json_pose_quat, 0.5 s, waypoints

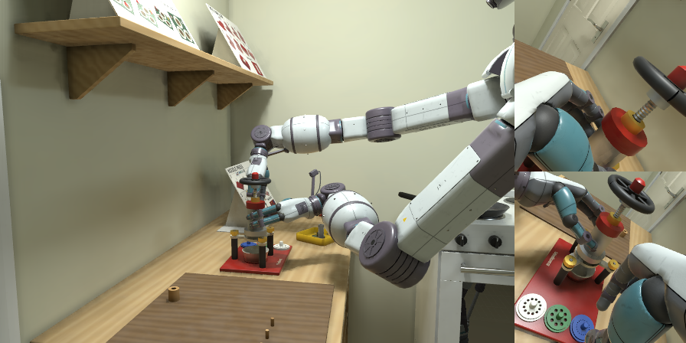R 836 -313 167, 0 0 -100, -5 100 0, 15, tips 22 33 153, 23 83 155, 9 54 93. L 765 -131 153, 94 -4 -35, -4 -100 0, 53, tips 22 -20 154, 34 -94 155, 9 -93 155. Base. Camera 282 1089 457, 37 -92 -12, -93 -37 -1
{"right": {"position": [0.836, -0.313, 0.167], "rotation": [0.001, 0.023, -1.000, -0.001], "gripper": 0.015, "thumb": [0.022, 0.033, 0.153], "index": [0.023, 0.083, 0.155], "middle": [0.009, 0.054, 0.093]}, "left": {"position": [0.765, -0.131, 0.153], "rotation": [0.011, 0.821, -0.016, 0.571], "gripper": 0.053, "thumb": [0.022, -0.020, 0.154], "index": [0.034, -0.094, 0.155], "middle": [0.009, -0.093, 0.155]}, "base": [0.000, 0.000, 0.000]}

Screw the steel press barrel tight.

{"right": {"position": [0.836, -0.313, 0.168], "index": [0.023, 0.084, 0.155]}, "left": {"position": [0.767, -0.131, 0.154], "rotation": [0.012, 0.818, -0.016, 0.575], "gripper": 0.030, "thumb": [0.022, -0.034, 0.151], "index": [0.033, -0.083, 0.153], "middle": [0.009, -0.084, 0.153]}}
